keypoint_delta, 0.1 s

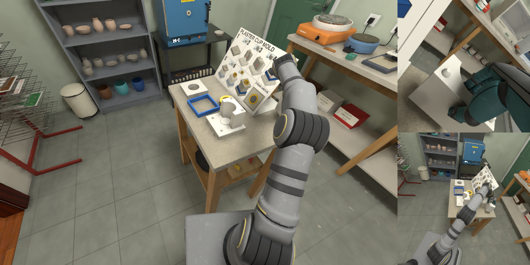R 394 466 566, 0 100 0, 99 0 13, 19, tips 13 23 104, 17 54 105, 3 55 105. Base. Head -5 49. Camera 580, 0 76 65, 100 0 0

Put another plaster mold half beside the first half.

R501499500515500502486500498t502517494i500488496m501492497 B497512483 E500500
